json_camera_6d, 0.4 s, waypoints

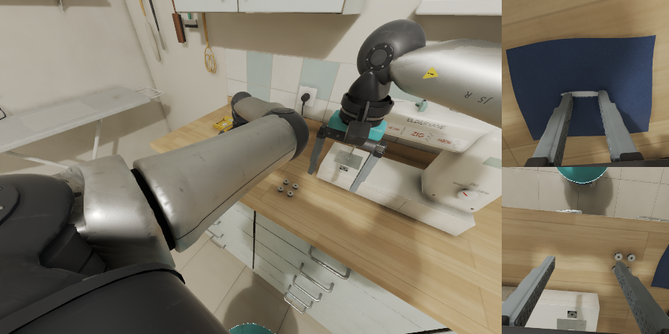R 178 22 377, 0 74 67, -81 -39 43, 80. L -24 -19 664, 0 74 68, -73 -46 50, 34. Camera 1308, 0 -74 -67
{"right": {"position": [0.178, 0.022, 0.377], "rotation": [-0.580, 0.548, -0.602, -0.814, -0.391, 0.429], "gripper": 0.080}, "left": {"position": [-0.024, -0.019, 0.664], "rotation": [-0.678, 0.496, -0.542, -0.735, -0.460, 0.499], "gripper": 0.034}}

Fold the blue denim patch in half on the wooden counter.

{"right": {"position": [0.178, 0.022, 0.377], "rotation": [-0.580, 0.548, -0.602, -0.814, -0.391, 0.429], "gripper": 0.080}, "left": {"position": [-0.024, -0.015, 0.668], "rotation": [-0.677, 0.496, -0.543, -0.736, -0.464, 0.493], "gripper": 0.034}}
